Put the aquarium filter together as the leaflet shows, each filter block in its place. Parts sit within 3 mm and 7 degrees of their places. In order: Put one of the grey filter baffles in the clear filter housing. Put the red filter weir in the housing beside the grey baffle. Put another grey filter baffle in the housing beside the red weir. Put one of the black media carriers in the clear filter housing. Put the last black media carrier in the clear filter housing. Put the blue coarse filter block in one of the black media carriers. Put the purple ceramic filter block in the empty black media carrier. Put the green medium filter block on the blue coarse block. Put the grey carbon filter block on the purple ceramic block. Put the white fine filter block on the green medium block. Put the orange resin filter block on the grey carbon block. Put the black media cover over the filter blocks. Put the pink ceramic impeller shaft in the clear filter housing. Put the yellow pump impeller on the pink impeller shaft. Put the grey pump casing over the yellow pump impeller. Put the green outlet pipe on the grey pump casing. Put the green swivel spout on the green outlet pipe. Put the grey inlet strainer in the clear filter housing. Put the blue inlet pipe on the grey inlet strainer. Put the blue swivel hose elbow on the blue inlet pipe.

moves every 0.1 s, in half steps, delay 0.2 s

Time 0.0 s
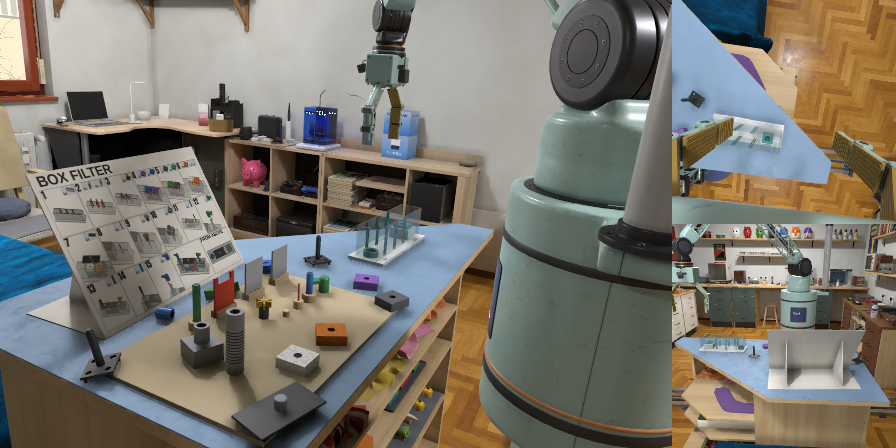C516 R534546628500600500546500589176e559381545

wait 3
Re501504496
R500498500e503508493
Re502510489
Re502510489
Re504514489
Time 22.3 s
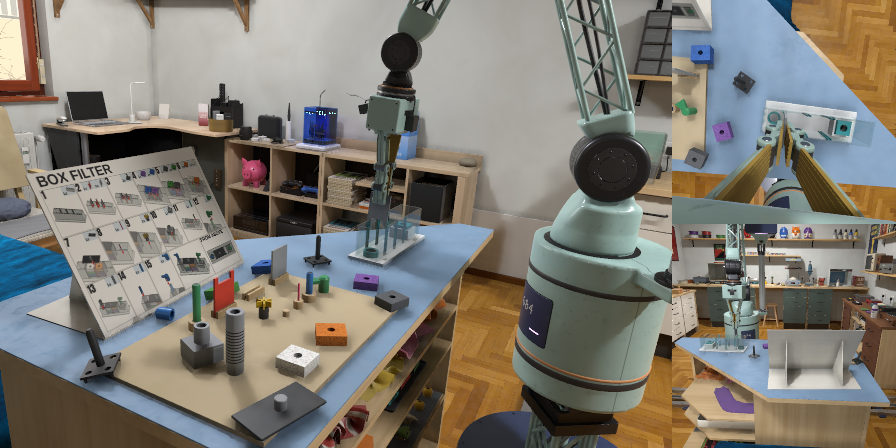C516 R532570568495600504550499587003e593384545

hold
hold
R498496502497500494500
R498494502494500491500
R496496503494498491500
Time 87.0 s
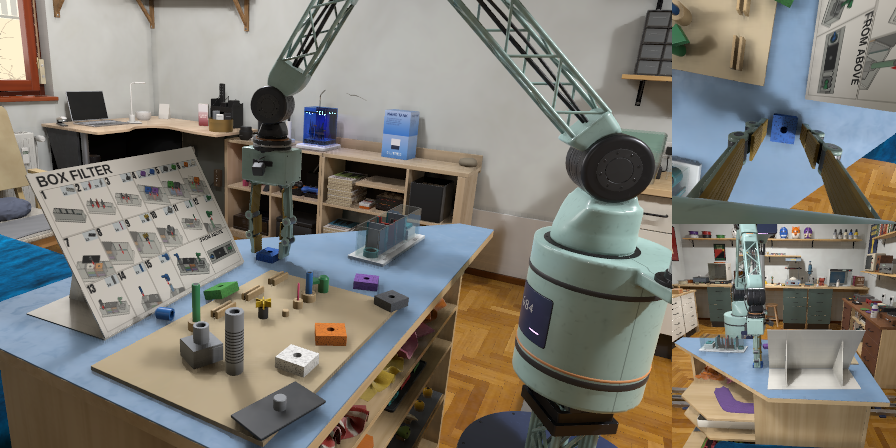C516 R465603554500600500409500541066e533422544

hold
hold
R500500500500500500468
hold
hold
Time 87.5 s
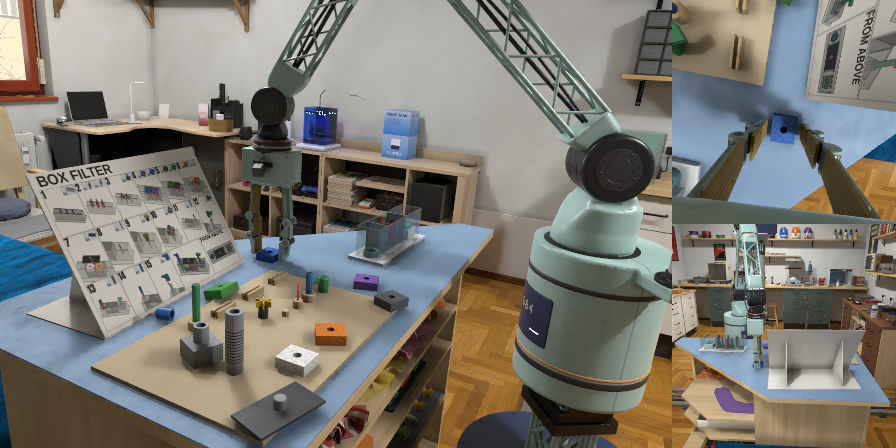C516 R465603554500600500409500541066e533422544

hold
hold
hold
hold
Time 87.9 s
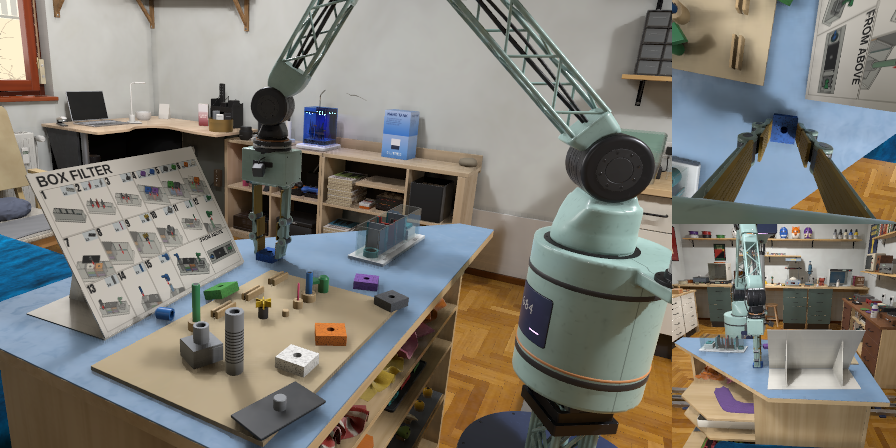C516 R465603554500600500409500541046e533422544

hold
R500484500
R502466500500502500500
R519448505500516500500
R539446511500532498500
R567446520500548498500
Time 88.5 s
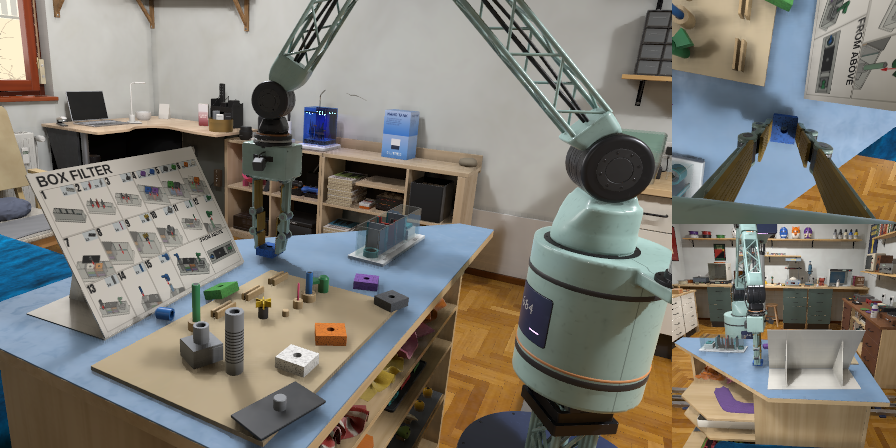C516 R466597554499600500411499545046e537418544

R590450526500560498500
R603456530500566498500
R603460530499568496500
R601466528499568494500
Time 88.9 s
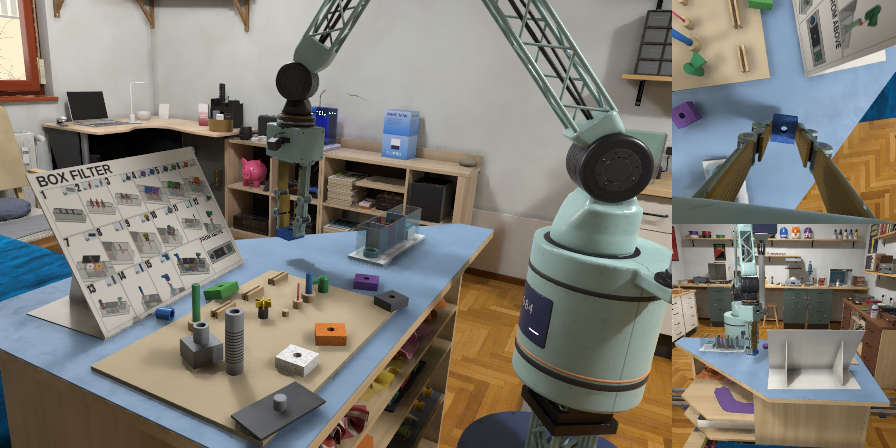C516 R483587559498600500436498576046e552406546

R601466528499568494500
R601464528499568494500
R601466530499568494500
R603468530501568494500
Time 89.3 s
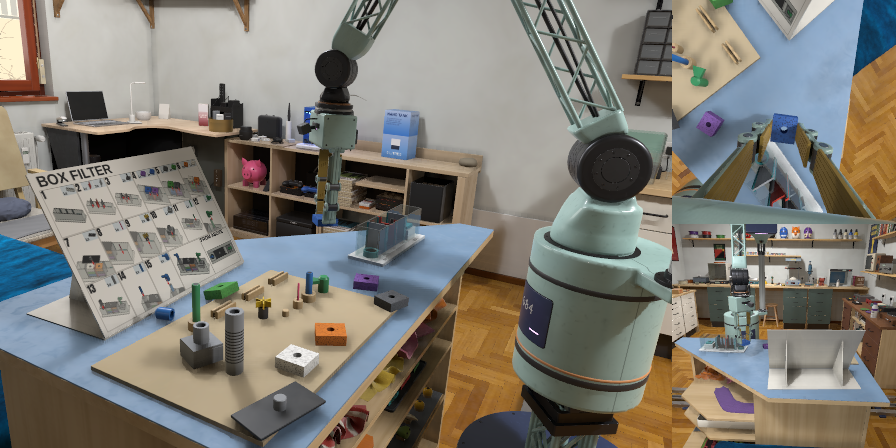C516 R503579565498600499479500598046e568396549

R601472530501566494500
R595480527501560496500
R586492525501552496500
R569506520501542494500
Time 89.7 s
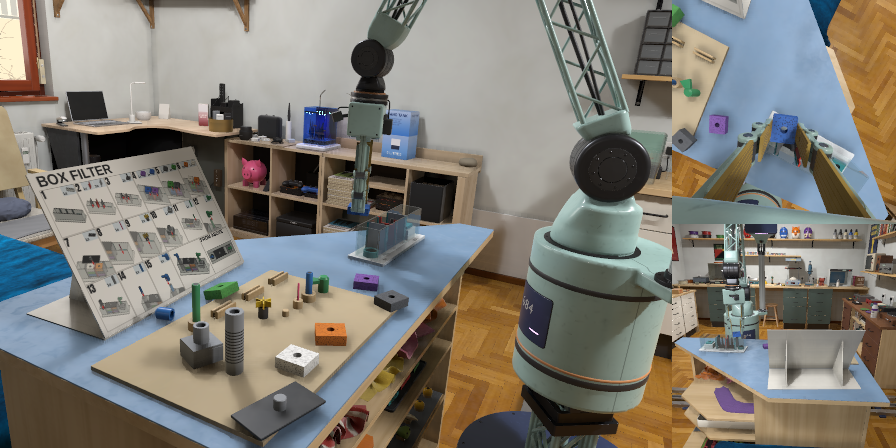C516 R524574571498600499525501597046e584388550

R550516515501530494500
R526522509501520496500
R511522502501510496500
R502514500502504498500
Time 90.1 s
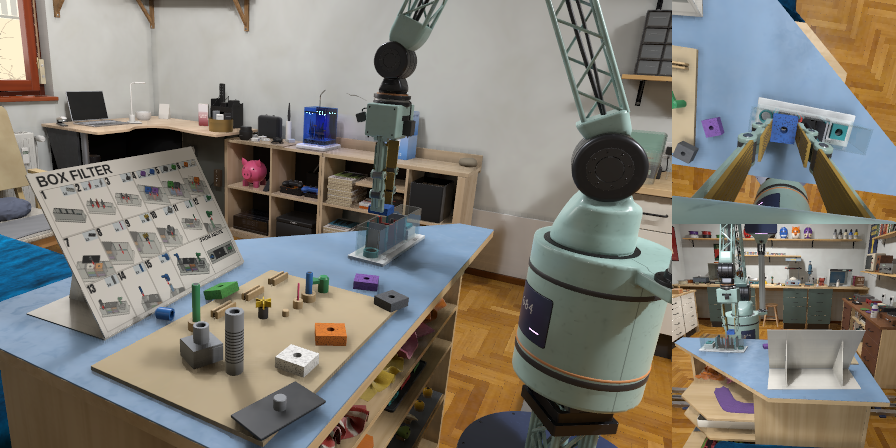C516 R535576574499600499548501588046e587387553

hold
hold
hold
hold
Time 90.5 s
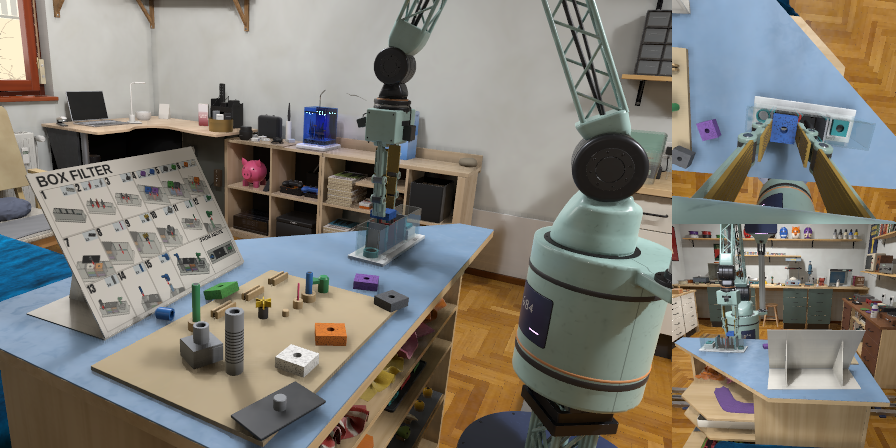C516 R535578574500600500549500587046e585388553

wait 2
R500502500
R502506502
R502510502
R500510502498500502500
R500510500
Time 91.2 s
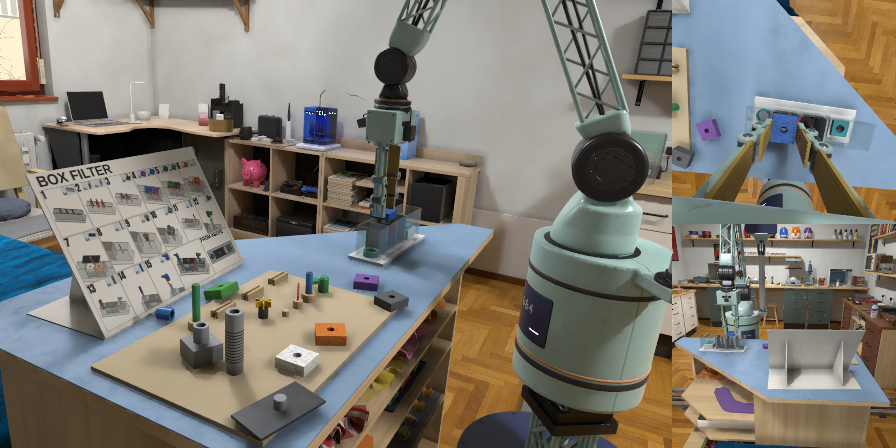C516 R535578574500600500549500587046e584389554

R500512500
R500512500
R500508500
R502504500
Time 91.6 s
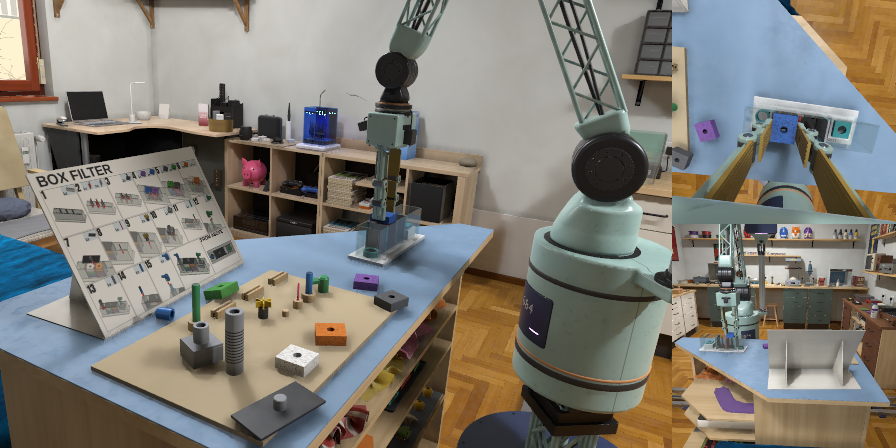C516 R535581574499600499549501587046e582390555

R500506500
hold
hold
hold
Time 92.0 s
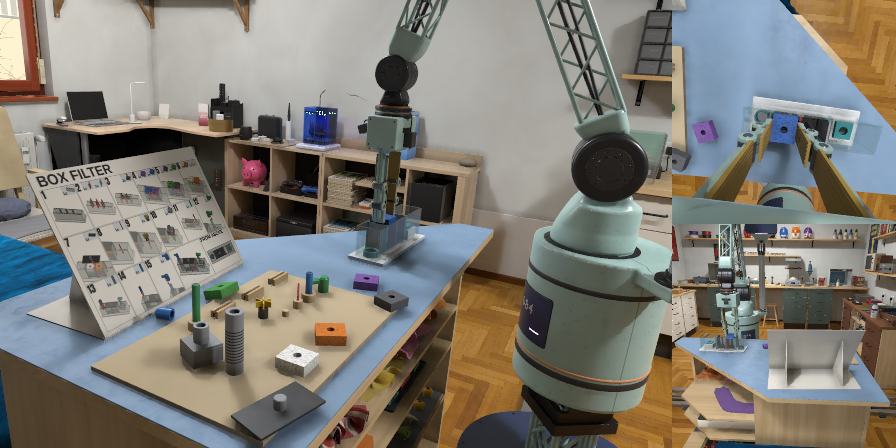C516 R535582574499600499549501587046e581390555

hold
R500500500500500500515
R500500500500500500513
hold
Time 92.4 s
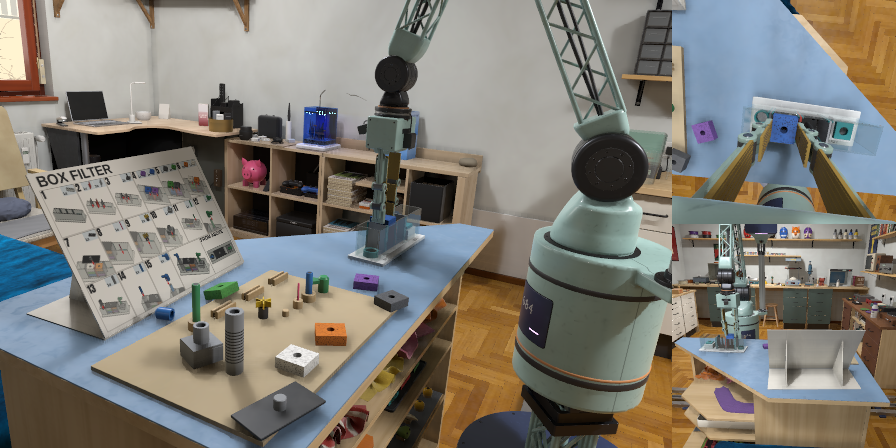C516 R535582574499600499549501587046e581390555

hold
hold
hold
hold
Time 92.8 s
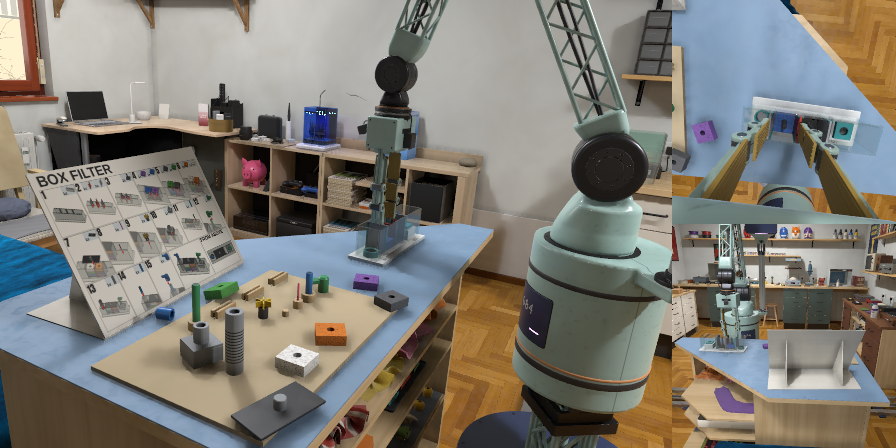C516 R535582574499600499549501587059e581390555

hold
R500486498500500500507
R498472490500498500500
R493470463500494500500
R486480434500488500500
R479496410500484498500
R479504398500480498500
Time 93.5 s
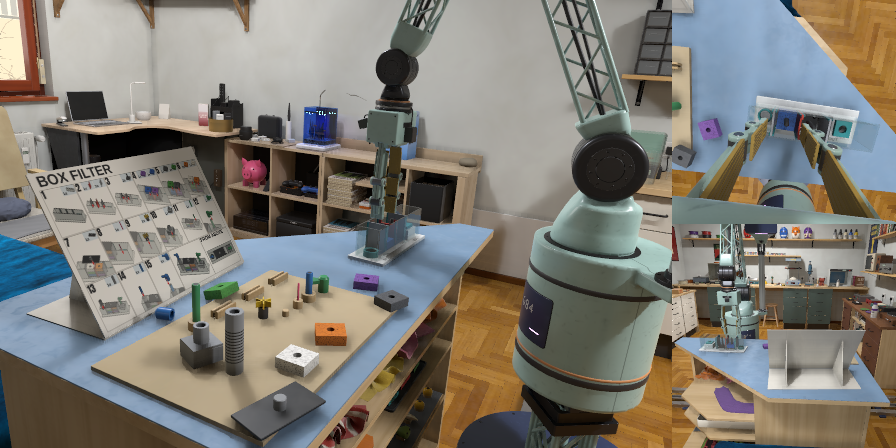C516 R534578570499600500547501588066e585388549

R475514391498480500500
R477516388496478501500
R477520390496478501500
R478526392494480501500
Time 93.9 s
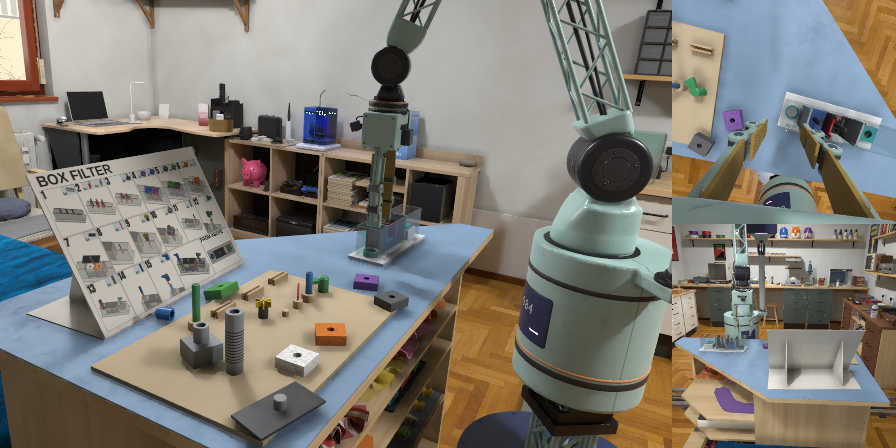C516 R530579549500600502535498594066e580388537

R482530402494482501500
R482534416494484501500
R486538435494486499500
R490538457494490501500
